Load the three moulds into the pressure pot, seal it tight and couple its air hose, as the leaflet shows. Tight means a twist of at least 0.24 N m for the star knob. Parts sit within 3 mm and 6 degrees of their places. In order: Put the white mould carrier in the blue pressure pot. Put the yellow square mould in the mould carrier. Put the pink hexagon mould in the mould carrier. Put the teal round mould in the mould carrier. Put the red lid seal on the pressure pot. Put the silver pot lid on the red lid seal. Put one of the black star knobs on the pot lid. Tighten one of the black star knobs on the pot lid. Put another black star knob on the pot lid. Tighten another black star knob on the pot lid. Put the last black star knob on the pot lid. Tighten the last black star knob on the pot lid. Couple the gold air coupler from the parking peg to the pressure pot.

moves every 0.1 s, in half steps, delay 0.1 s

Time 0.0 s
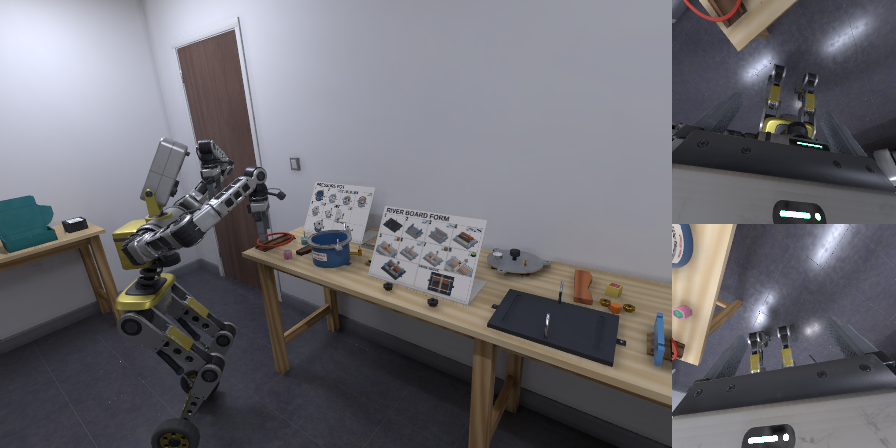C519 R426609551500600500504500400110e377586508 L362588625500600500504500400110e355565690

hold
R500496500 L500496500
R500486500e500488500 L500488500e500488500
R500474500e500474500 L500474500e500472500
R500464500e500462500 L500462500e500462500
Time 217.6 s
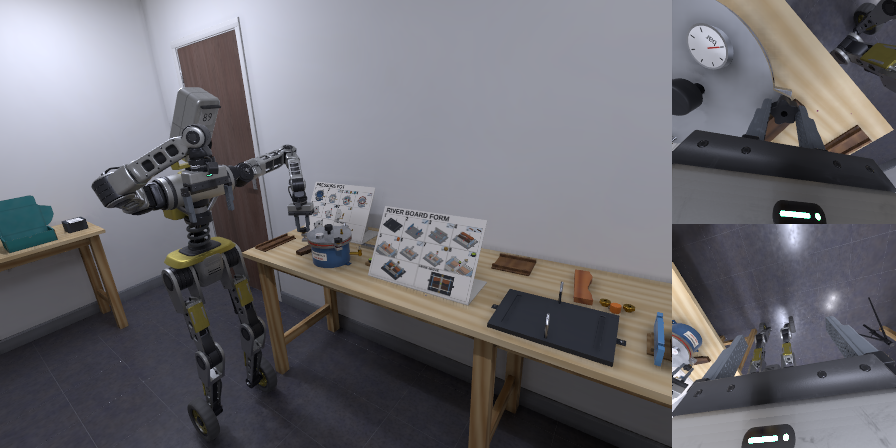C519 R407569487500600500435500424110e341545488 L452639631500600500402500522035e437558696

hold
L500502500
L498506501
L498508501
L500508500
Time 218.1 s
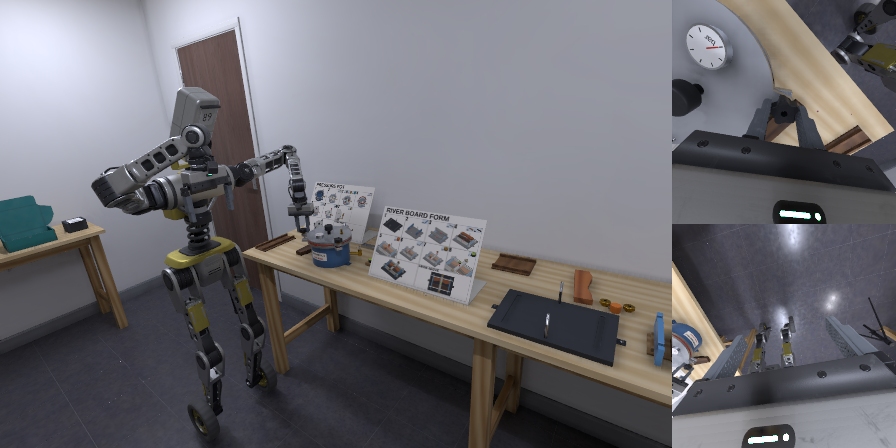C519 R406569486500600500435500424110e341545488 L452639631500600500402500522035e437558696

L500508500
L498508501
hold
hold
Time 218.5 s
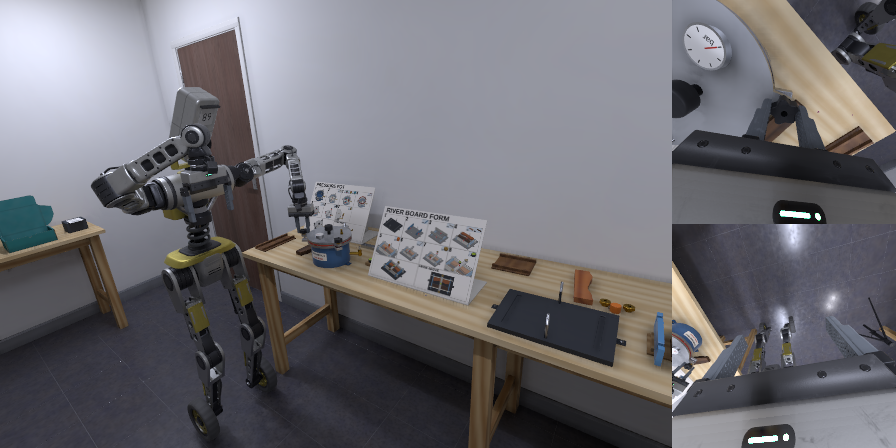C519 R406568486500600500435500424110e341545488 L452640631500600500403500522035e437559696

L498506501500524500500
L498506501500548500500
L498506501500570500500
L498506501500586500500
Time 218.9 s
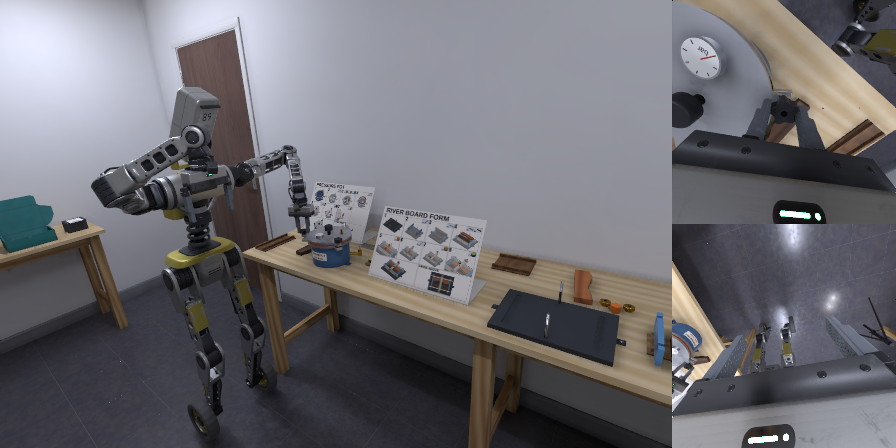C519 R406569486500600500435500424110e341545488 L453640631500600500410500544035e437559696

L498506501501592502500
L498506501500594500500
L498506501500594500500
L498506501501594502500
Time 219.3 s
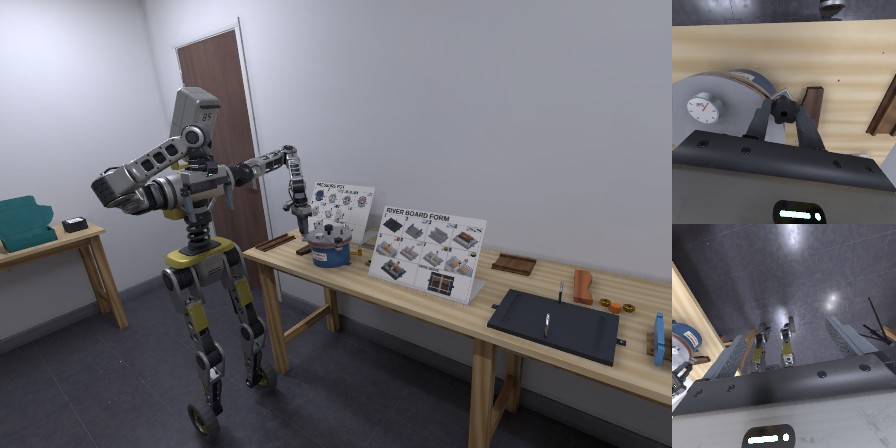C519 R406569486500600500435500424110e341545488 L453640631500600500458500591035e437558696

L498506501500594500500
L497504499500594500500
L497504499500594500500
L498504501500594500500
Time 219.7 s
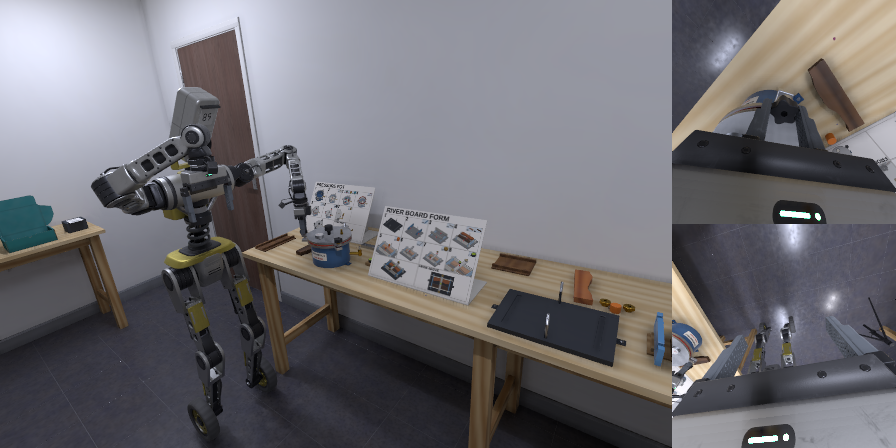C519 R407569486500600500435500424110e341545488 L453640631500600500526500597035e437558696

L498504501500594500500
L498504501500594500500
L498504501500594500500
L498504501502594499500
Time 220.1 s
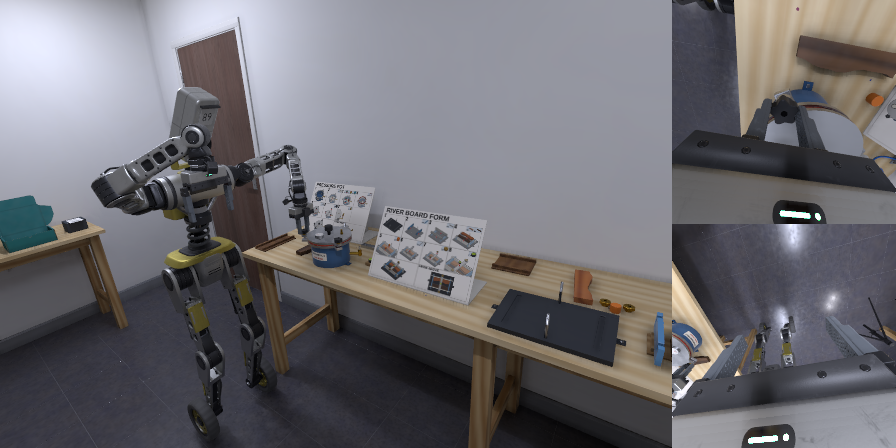C519 R406569486500600500435500424110e341545488 L453640630500600500582500558035e437558696

L498504501502594499500
L498504501500594500500
L498504501500594500500
L498504501500594500500
